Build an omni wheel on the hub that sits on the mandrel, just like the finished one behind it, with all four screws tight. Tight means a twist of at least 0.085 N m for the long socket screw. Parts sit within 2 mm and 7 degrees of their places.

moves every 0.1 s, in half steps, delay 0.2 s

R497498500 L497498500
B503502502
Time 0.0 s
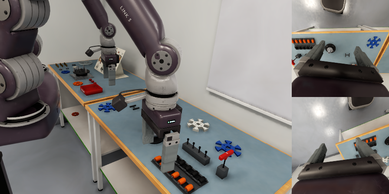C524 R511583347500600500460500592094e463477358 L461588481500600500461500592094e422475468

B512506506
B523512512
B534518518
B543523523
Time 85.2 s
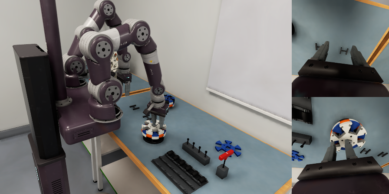C524 R526645476509598519412499548030e495526447 L472631549500600500443500582070e449510533

R561510394490522503500
R561510394489522504500
R562510395490522506500
R564510394491522505500
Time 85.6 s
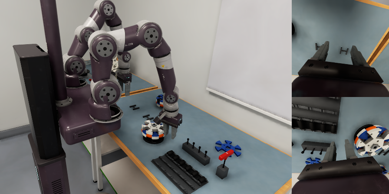C524 R539647454508599512421499561030e507527438 L472631548500600500443500582070e448511533

R561510394491520505500
R560510395490520506500
R560514395490522506500
R560520399491520505500
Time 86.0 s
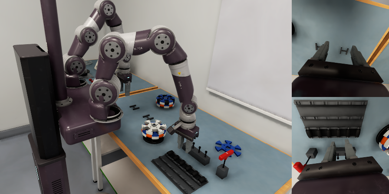C524 R553649432504600506431498572030e517532427 L472631548500600500443500582070e448511533

R547530420493516504500
R533540444494512501500
R515534470
R504524491497502499500
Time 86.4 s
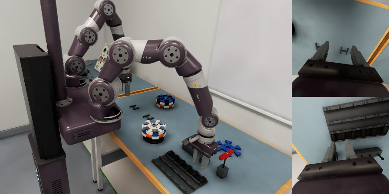C524 R564654413500600502441498581030e526541418 L472631548500600500443500582070e448511533

R499510498
hold
hold
R498498501
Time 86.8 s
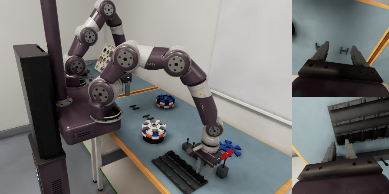C524 R566659410500600500442499582030e527544417 L472631548500600500443500582070e448511533

hold
hold
R497498502
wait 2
R498498501
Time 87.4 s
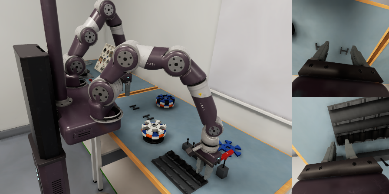C524 R566659411500600500442500582030e527544418 L472631548500600500443500582070e449511533

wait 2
R497516499
R497532499
R497534499
R497526499
R497514499
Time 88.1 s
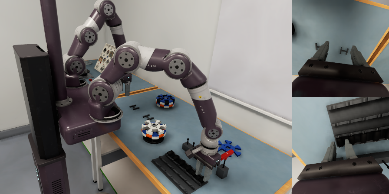C524 R566664411500600500442500582030e529548417 L472631548500600500443500582070e448511533

hold
hold
R497498502500500500470
hold
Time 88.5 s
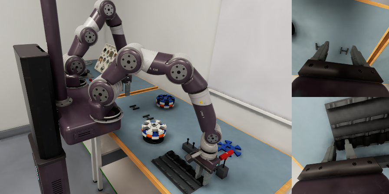C524 R566667410500600500442500582030e530550417 L472631548500600500443500582070e448511533

hold
hold
hold
hold
R497480502
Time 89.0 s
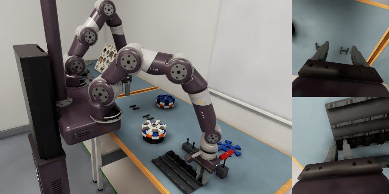C524 R566667410500600500442500582020e530550417 L472631548500600500443500582070e449511533

R497458502
R493438511500494500500
R486430524500486500500
R475428553500472500500
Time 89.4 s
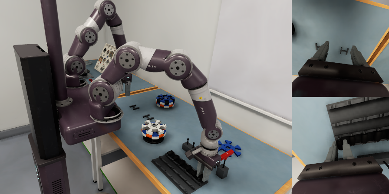C524 R565659411500600500441500581020e527544418 L472631548500600500443500582070e448511533

R464434583501458502500
R454448605501446502500
R449460617501438502500
R447472620501434502500
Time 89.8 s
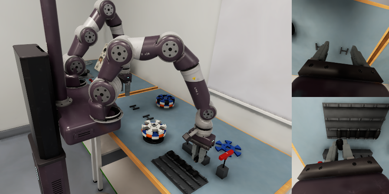C524 R559646427500600499421501561020e519531428 L472631548500600500443500582070e449511533

R447480620503434501500
R445486621503434501500
R446488623503434501500
R446490623503434501500
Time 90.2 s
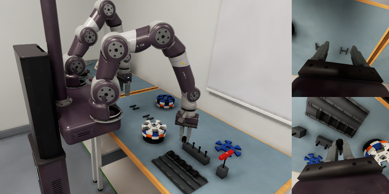C524 R548642453501600499402501517020e511526443 L472631548500600500443500582070e449511533

R446492623504436502500
R446494623504436502500
R447498618501436502500
R455510599503444501500
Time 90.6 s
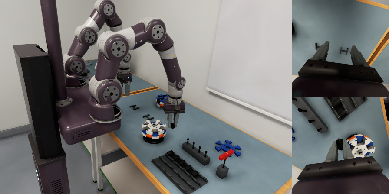C524 R537640479500600499405500470020e504525457 L472631548500600500443500582070e449511533

R466524577503458501500
R480528546503476501500
R492524518503490501500
R498514504
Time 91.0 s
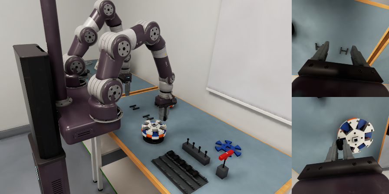C524 R529644495500600499418500442020e502530467 L472631549500600500443500582070e448511533

hold
hold
hold
hold
R499498498
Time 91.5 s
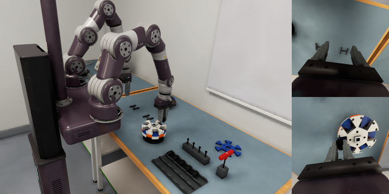C524 R529646496500600500419500442020e503531468 L472631549500600500443500582070e448511533

hold
R500498496
hold
R499498498
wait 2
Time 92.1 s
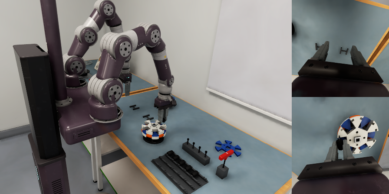C524 R529646496500600500419500442020e503531468 L472631548500600500443500582070e448511533

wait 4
R497506499
R497512499
R499516498
R499516498
R499510498
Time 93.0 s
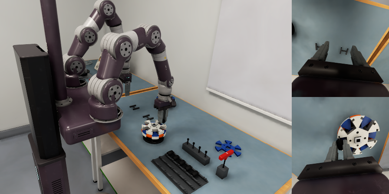C524 R529649496500600500419500442020e503532469 L472631549500600500443500582070e448511533

hold
hold
hold
R497506499
R497512499
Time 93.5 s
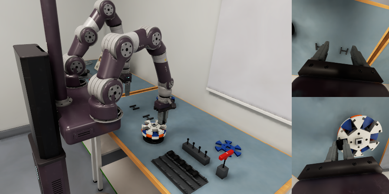C524 R529650496500600500419500442020e504533469 L472631548500600500443500582070e448511533

R499508498
R499502498500500500510
R499500498500500500503
R498496497
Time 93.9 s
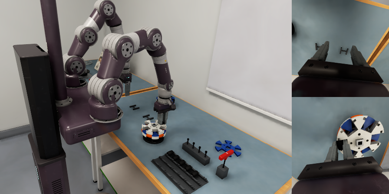C524 R529652496500600500419500442030e504535470 L472631549500600500443500582070e448511533

R499474498
R500454496500502500507
R507458473500514500500
R519474445500530500500
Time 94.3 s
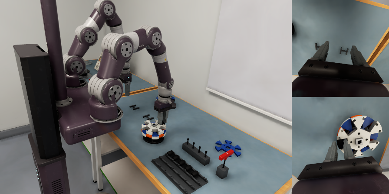C524 R529646495500600500418500443030e503531468 L472631549500600500443500582070e448511533

R533490412500550500500
R544496387500566500500e523494436 Le500498500
R549498376498572501500
R548500374497574499500
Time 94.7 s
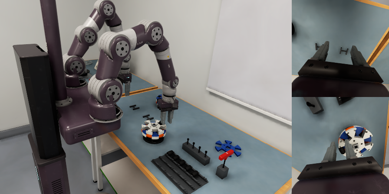C524 R536644479500600501404500472030e506527457 L472631549500600500443500582070e448511533

R545500373497574499500
R547500372497574499500
R548502374497574499500
R548508374497574499500
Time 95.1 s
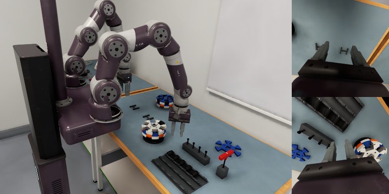C524 R546644452500600501403499526030e512527442 L472631548500600500443500582070e449511533

R547520377497572499500
R545532385497568499500
R534550409497552499500
R521560440497534499500
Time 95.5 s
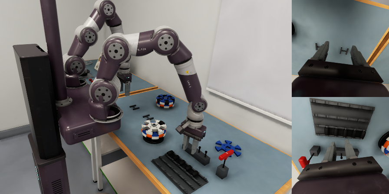C524 R557648426500600502430499571030e519532427 L472631548500600500443500582070e449511533

R510552469496518498500
R503534489
R499514498497502499500
hold
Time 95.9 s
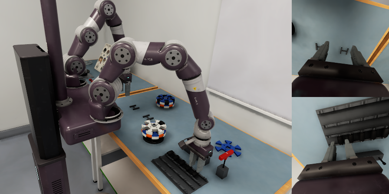C524 R560659418500600501442499581030e525541422 L472631548500600500443500582070e449511533

hold
R498500501
R498502501
R498516501
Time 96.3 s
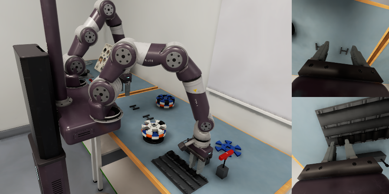C524 R560659418500600500442500582030e525542422 L472631548500600500443500582070e449511533

R497530502
R498532501
R497526499
R497514499
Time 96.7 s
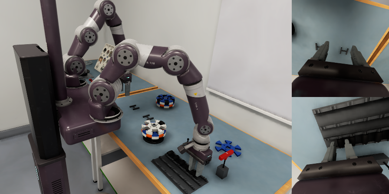C524 R560665418499600500442500582030e527546422 L472631548500600500443500582070e449511533

hold
hold
R497498499500500500470
hold
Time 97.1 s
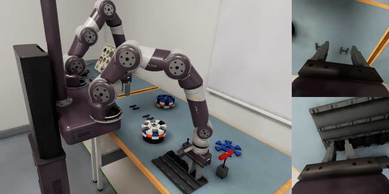C524 R560667418500600500442500582030e528548422 L472631548500600500443500582070e449511533

R498498501
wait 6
R496498500
hold
hold
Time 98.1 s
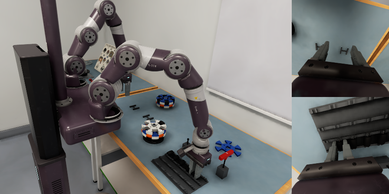C524 R560667418499600500442500582020e528548422 L472631548500600500443500582070e449511533

hold
R498478501
R497456502
R493438511502502499500
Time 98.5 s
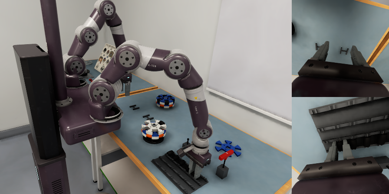C524 R560666418500600500442500582020e527546422 L472631548500600500443500582070e449511533

R486430524500504500500
R471426554500508500500
R454430581500514500500
R443444602501518502500
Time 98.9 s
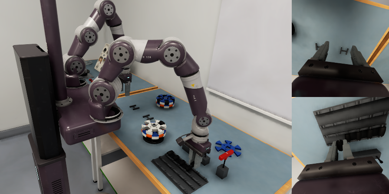C524 R557652424501600500445501584020e521534426 L472631548500600500443500582070e449511533

R439458611502520503500
R439470615501520502500
R439480615501520502500
R437486616503520501500
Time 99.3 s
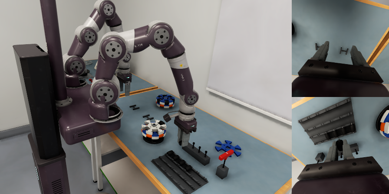C524 R545642447501600499457502590020e510525439 L472631548500600500443500582070e449511533

R436488617504520502500
R436492617504522502500
R437494616503522501500
R437498616503520501500
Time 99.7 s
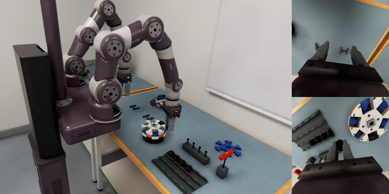C524 R532640472501600499472501596020e502522453 L472631548500600500443500582070e449511533

R438502614504520502500
R446514600504518502500
R456526580503514501500
R474530547503508501500e493532532 Le500498500
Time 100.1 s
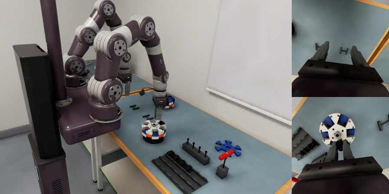C524 R520641495500600499486501599020e496525466 L472631549500600500443500582070e449511533

R489526518
R497514502
hold
hold
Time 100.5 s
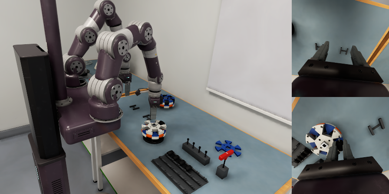C524 R516646501500600500490500599020e495530471 L472631549500600500443500582070e449511533

hold
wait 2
R501500497
hold
hold
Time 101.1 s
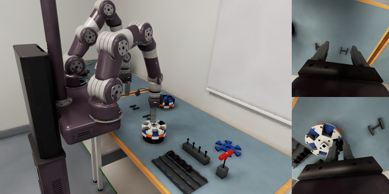C524 R516646501500600500490500599020e495530471 L472631549500600500443500582070e449511533

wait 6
R499502498
R497506499
R497508499
R499510498
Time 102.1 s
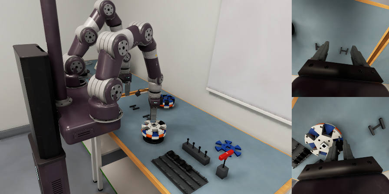C524 R516647501500600500490500599020e495531471 L472631549500600500443500582070e449511533

R499512498
R499514498
R499508498
R499502498
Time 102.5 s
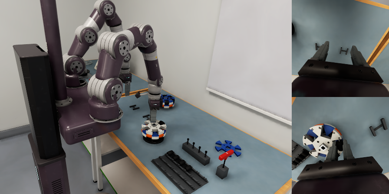C524 R516650501500600500490500599020e496533472 L472631549500600500443500582070e449511533

hold
hold
R499506498
R499512498
hold
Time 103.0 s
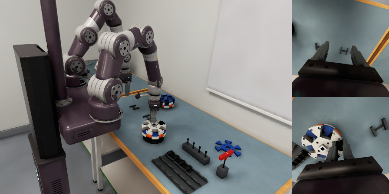C524 R516651501500600500490500599020e496533473 L472631549500600500443500582070e449511533

R499502498500500500510
R499500498500500500503
R499496498
R499474498
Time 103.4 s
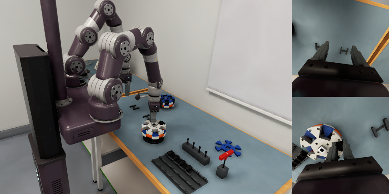C524 R516652501500600500490500599029e497534473 L472631549500600500443500582070e449511533

R501454495500500500507
R511456471500496500500
R526472444500490500500
R541486414500484500500
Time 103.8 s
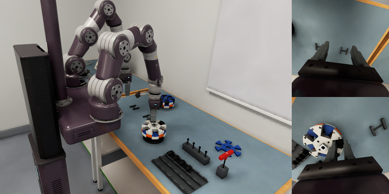C524 R517646500500600500489500599030e495529469 L472631549500600500443500582070e449511533

R553496391500478500500
R559500381500476500500
R558500379497476499500
R558498379497476499500
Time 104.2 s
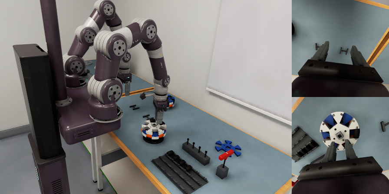C524 R526644481500600501476499597030e502525457 L472631549500600500443500582070e449511533

R558500380497476499500
R558504380497478499500
R558510380496478498500
R559520381498476497500
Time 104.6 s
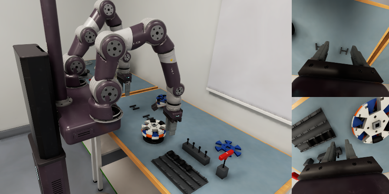C524 R539644456499600501460498592030e509526442 L472631548500600500443500582070e449511533

R555532386498478497500
R543550409497484499500
R529562438497488499500
R513552467
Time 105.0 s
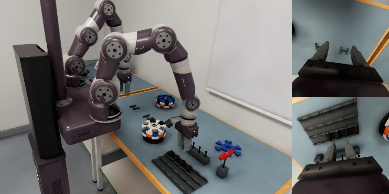C524 R551649432500600502446498584030e519533429 L472631548500600500443500582070e449511533

R503532489
R497514499
hold
hold
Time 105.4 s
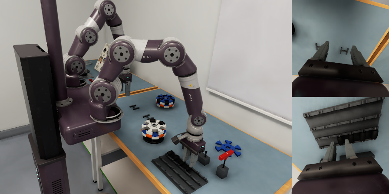C524 R554659426499600501443499582030e523540427 L472631548500600500443500582070e449511533

hold
R500516500
R500532500
R497536499
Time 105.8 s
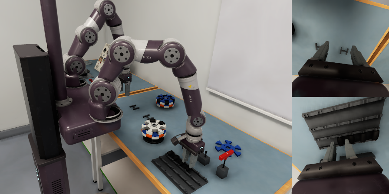C524 R554660426500600500443500582030e524541427 L472631548500600500443500582070e449511533

R497528499499498498500
R497514499
hold
hold
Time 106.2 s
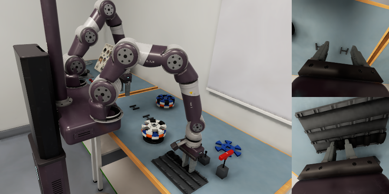C524 R554667426500600500442500581030e526546427 L472631548500600500443500582070e449511533

R498498501500500500470
hold
hold
hold
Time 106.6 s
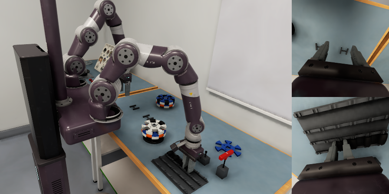C524 R554667426500600500442500581020e526546427 L472631548500600500443500582070e449511533

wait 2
R497478499
R497458499
R492444507
R485436518500496500500
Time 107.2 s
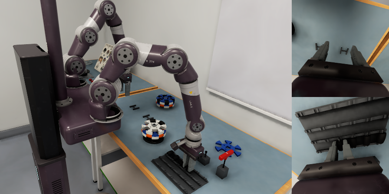C524 R554663426500600500442500581020e524542427 L472631548500600500443500582070e449511533

R468432541500490500500
R450434565501486502500
R436446582501482502500
R430458591501478502500
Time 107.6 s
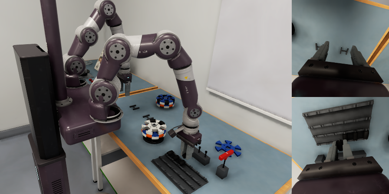C524 R548649435501600500437501578020e516530433 L472631548500600500443500582070e449511533

R427470594501478502500
R427478594502478503500
R425484595502478503500
R426488597501478502500e452488548
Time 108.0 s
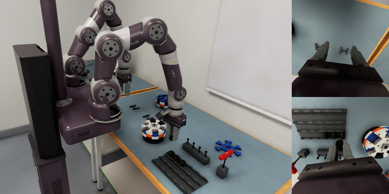C524 R534642454501600499426501567020e504522444 L472631548500600500443500582070e449511533

R426490597503478501500e453494547
R425492595504476502500e458496547
R425496595502476503500e462500551
R427504594502478503500e466508554
